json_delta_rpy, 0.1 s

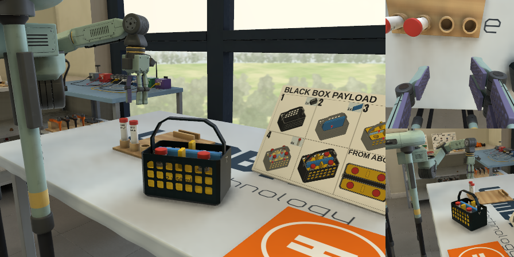R 536 -41 220, -9 0 -100, -4 -100 0, 55. Base. Camera -305 -938 414, 77 59 -24, 61 -79 -1

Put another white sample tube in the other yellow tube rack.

{"arm": {"position": {"x": 12.5, "y": 17.8, "z": -6.3}, "rotation": {"roll": 0.4, "pitch": 0.5, "yaw": -0.3}, "grip": 0.43}}
